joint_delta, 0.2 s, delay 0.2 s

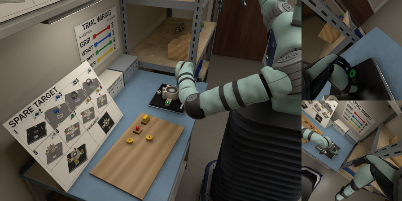R joints 119 83 -54 132 -104 134 -135, 266 -183 434, -34 7 -94, 92 -19 -34, 81, tips 13 -10 103, 18 89 104, 3 90 105. L joints 61 19 -67 86 67 -61 22, 447 -101 18, 5 2 -100, -34 94 0, 13, tips 14 -22 90, 14 -57 90, 5 -37 61. Torso joints 256. Base. Camera 274 894 712, 26 -75 -61, -95 -32 0

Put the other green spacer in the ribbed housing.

R500500499499499500499500t500500500i500500500m500500500 L500499500498500501498499t500499501i500503502m500500502 B500500500
